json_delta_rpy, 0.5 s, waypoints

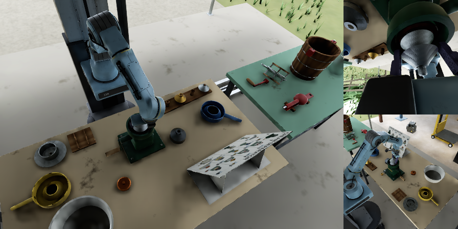R 563 41 199, -30 7 -95, -24 -97 0, 69. Base. Camera 1032 -191 973, -48 36 -80, 50 86 9

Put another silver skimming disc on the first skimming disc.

{"arm": {"position": {"x": -0.2, "y": 0.0, "z": -19.4}, "rotation": {"roll": -0.1, "pitch": 0.0, "yaw": -0.1}, "grip": 0.81}}
